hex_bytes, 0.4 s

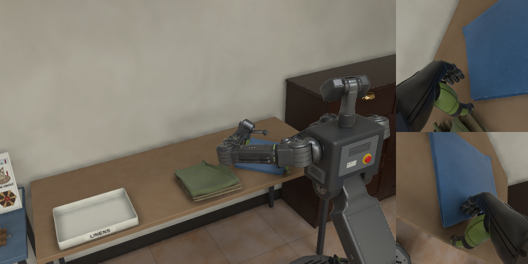R 400 1142 1739, 27 96 2, -37 9 93, 60, tips 15 10 124, 21 85 126, 4 85 126, -13 85 122, -27 87 109. L 186 1059 1817, -19 98 -3, -7 -4 -100, 60, tips 15 -9 125, 21 -84 125, 4 -84 126, -12 -84 121, -28 -87 109. Base. Camera 1166, -3 45 89, 100 6 0

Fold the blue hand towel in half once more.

6187C68947B07EB6DC6178008008008037F37FE80080080080080080080080080097E86B92F7BF76084E5EB800800800800800800800800800800800800800800800800800800
